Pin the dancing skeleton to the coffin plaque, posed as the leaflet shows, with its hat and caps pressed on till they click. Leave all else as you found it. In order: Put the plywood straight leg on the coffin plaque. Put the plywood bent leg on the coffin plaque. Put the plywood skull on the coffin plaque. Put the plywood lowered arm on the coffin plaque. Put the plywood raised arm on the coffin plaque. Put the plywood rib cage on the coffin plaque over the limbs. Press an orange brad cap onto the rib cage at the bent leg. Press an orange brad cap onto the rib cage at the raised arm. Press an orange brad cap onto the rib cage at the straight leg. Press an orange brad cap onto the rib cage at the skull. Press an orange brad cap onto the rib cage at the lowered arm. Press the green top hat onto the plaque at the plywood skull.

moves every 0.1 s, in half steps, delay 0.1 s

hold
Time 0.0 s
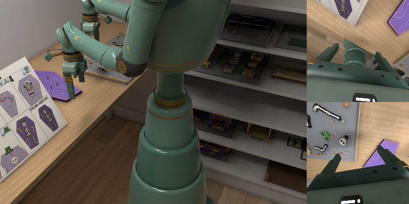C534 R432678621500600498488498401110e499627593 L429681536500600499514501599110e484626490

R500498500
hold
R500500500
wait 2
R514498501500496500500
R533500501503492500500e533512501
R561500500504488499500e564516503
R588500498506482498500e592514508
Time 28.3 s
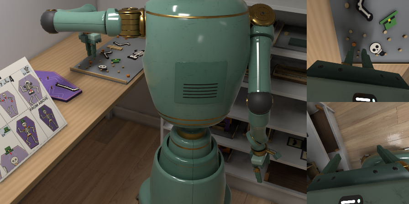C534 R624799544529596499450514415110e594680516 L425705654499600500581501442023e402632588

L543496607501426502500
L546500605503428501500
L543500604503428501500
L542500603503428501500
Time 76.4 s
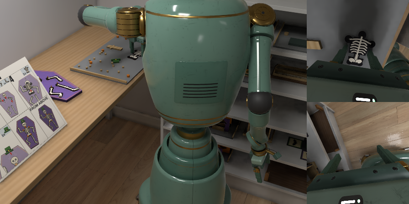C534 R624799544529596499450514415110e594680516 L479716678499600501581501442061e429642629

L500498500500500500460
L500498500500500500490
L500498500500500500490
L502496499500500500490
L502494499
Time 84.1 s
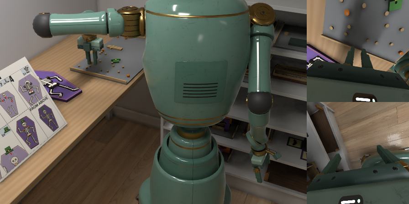C534 R624799544529596499450514415110e594680516 L431704630499600500594501466021e400628566

L638500509500566500500
L627498504499556498500
L608496503499546498500
L574498501501532497500e521508569
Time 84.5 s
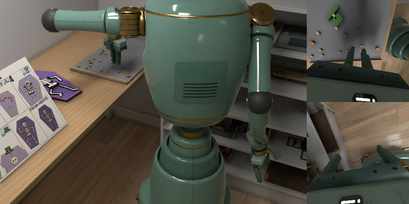C534 R624799544529596499450514415110e594680516 L458704632499600500570501429021e402631587

L547500498501520497500e517500546
L522500499
L506500499500502500500
hold
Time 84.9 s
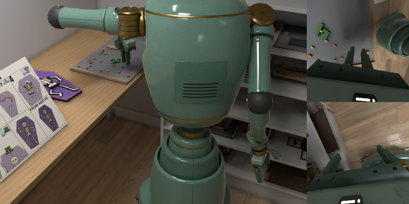C534 R624799544529596499450514415110e594680516 L467704632499600501560501420021e405632598

hold
B499500500
B491499500
B478496500
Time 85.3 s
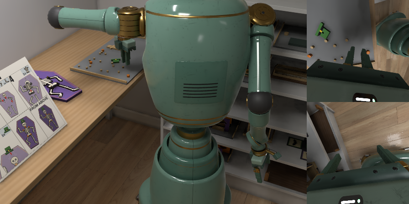C534 R624799544529596499450514415110e594680516 L467705632499600500560501420021e405632598

B469495500
B471495500
B483497500
hold
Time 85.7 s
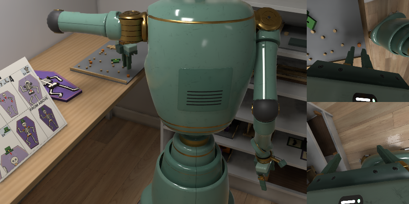C534 R627799532529596499450514415110e596680505 L469704619499600501560501420021e407632587

hold
hold
hold
L500512500
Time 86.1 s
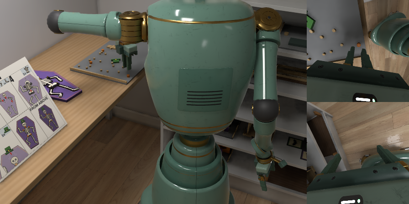C534 R627799532529596499450514415110e597680504 L469704620499600501560501420021e408632586

L498528501
L497532499
L499528498
L500518500
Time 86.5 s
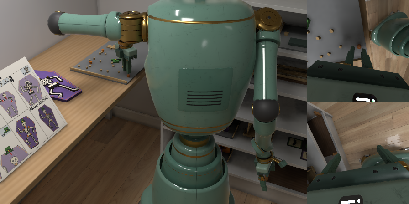C534 R627799532529596499450514415110e597680504 L469710620499600500560501420021e408634586

hold
hold
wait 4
L503500501
L509502500
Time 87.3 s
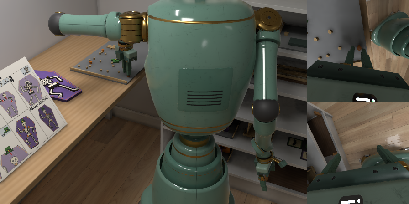C534 R627799532529596499450514415110e597680504 L469711620499600501560501420021e408635586

L511506499
L506508499
L502510499
L500512500
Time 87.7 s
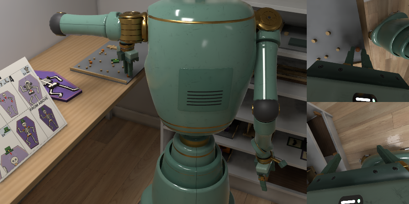C534 R627799532529596499450514415110e597680504 L470713620499600501560501420021e409636588

L500512500
L500508500
L499504498
L499502498
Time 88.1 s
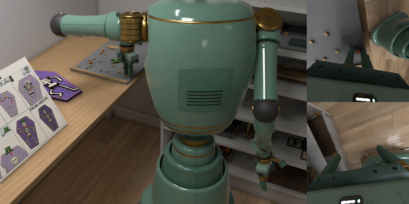C534 R627799532529596499450514415110e597680504 L470715620499600500560501420021e409637589

hold
hold
L500498500500500500479
hold
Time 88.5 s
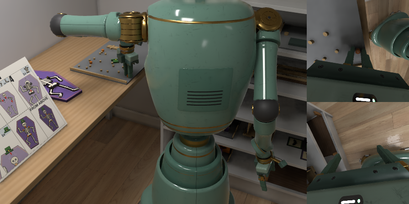C534 R627799532529596499450514415110e597680504 L470715620499600501560501420018e409637588

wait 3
L502498499
L502494499
hold
hold
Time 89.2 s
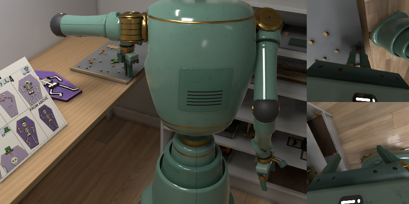C534 R627799532529596499450514415110e597680504 L470715620499600501560501420013e409637588

L500498500
hold
L500498500
L500490500
L498476501
L488460500
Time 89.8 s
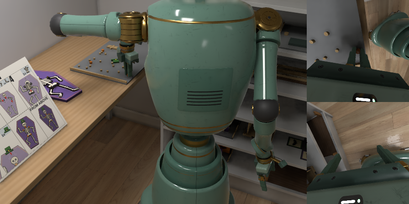C534 R627799532529596499450514415110e597680504 L470714620499600501560501420013e409636588

L474452499
L444464499
L412482499
L384492495
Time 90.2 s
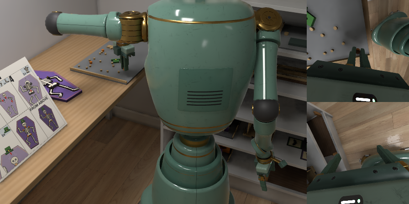C534 R627799532529596499450514415110e597680504 L464705620499600501560501420013e406632581

L366496487
L359494483
L364494479
L371498472e505492419
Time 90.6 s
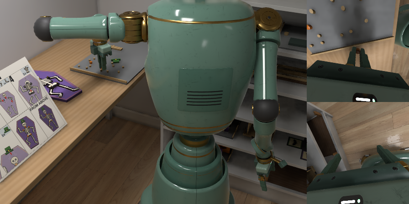C534 R627799532529596499450514415110e597680504 L437704618500600501560500420013e402628558

L380502463e509498426
L389502455e512502436
L395502449
L403502443
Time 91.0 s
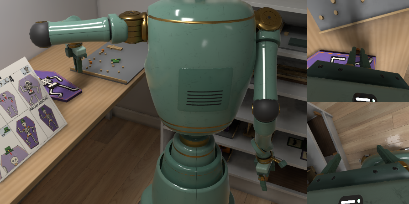C534 R627799532529596499450514415110e597680504 L411704610500600501560501420013e404627542

L411502436
L427502436
L442502443e516504459
L460502458
